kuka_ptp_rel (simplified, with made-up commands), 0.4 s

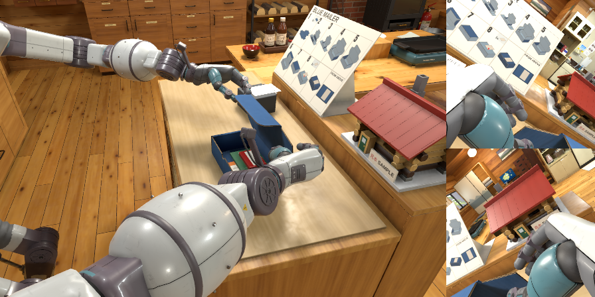R joints 101 62 -85 100 49 -7 106, 855 -199 946, 26 89 -37, 96 -28 0, 30, tips 22 33 153, 29 83 154, 6 83 154. L joints 78 53 -57 110 24 -31 121, 830 118 951, 37 -85 -37, -91 -40 1, 30, tips 21 -33 153, 30 -83 154, 6 -83 154. Torso joints 384. Base. Camera 538 -760 1388, 21 79 -57, 96 -26 -1

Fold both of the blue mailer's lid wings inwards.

R: PTP_REL {A1 -2.70, A2 -1.48, A3 3.27, A4 -0.11, A5 -2.20, A6 -1.64, A7 0.85}
R: GRIP(30.2)
L: PTP_REL {A1 -0.23, A2 -2.26, A3 0.12, A4 -1.23, A5 -1.11, A6 -0.66, A7 -0.24}
L: GRIP(29.9)
